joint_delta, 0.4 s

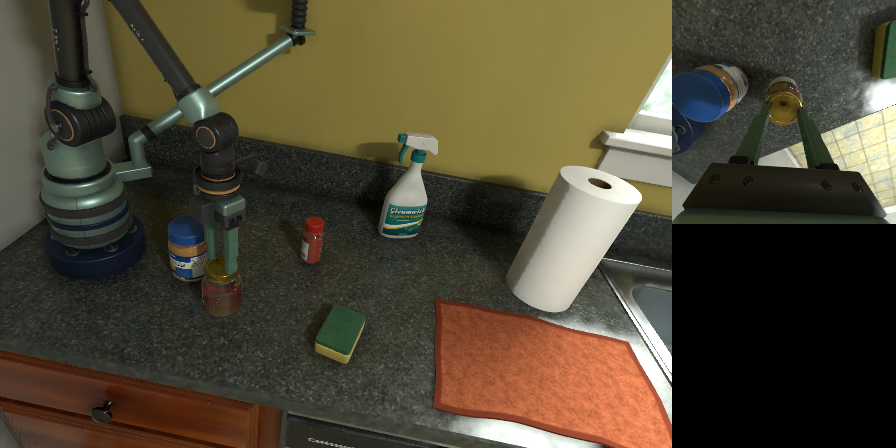R joints -30 3 133 43 108, 262 153 115, 0 0 -100, 98 21 0, 40. Camera 764 -53 583, -61 55 -57, 60 79 13

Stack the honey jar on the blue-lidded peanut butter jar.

R501518506481499500
